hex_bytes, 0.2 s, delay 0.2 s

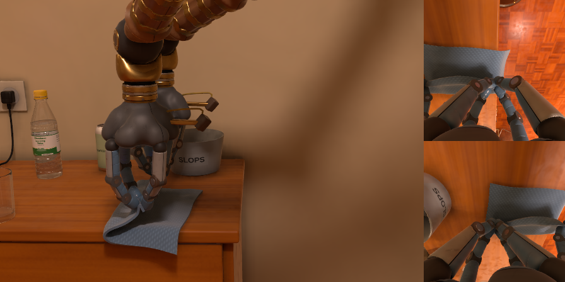R -120 311 1015, -4 100 -1, -76 -4 -64, 5, tips 0 -6 181, 6 5 182, -3 18 175, -12 2 176. L -135 311 833, -4 100 0, 65 3 -76, 14, tips 0 11 179, 5 -2 179, 1 -23 176, -16 -4 178. Camera 369, -1 24 97, 100 3 0

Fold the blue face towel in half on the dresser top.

800800800800800800FFF800800800800800800800800800800800800806800804800800800FFF800800800800800800800800800800800800
